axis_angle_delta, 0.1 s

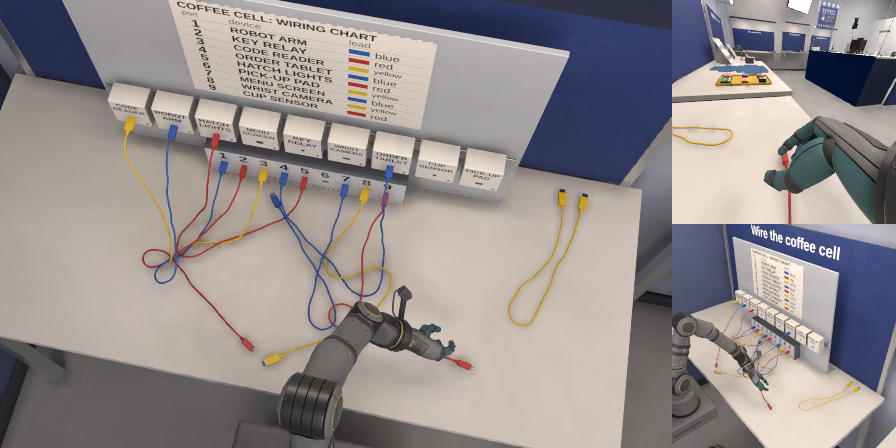R 414 -183 83, 52 -40 -76, -61 -79 0, 15, tips 13 20 104, 13 59 106, 5 37 62. Base. Camera -35 -54 1755, 36 8 -93, 21 -98 0

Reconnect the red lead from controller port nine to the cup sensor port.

position: -0.3 0.6 -0.2; rotation: -0.12 -0.09 -0.99 17.2; gripper: 1.5; thumb: 0.0 0.0 0.0; index: 0.0 -0.1 0.0; middle: 0.0 0.0 0.0
base: 0.0 0.0 0.0
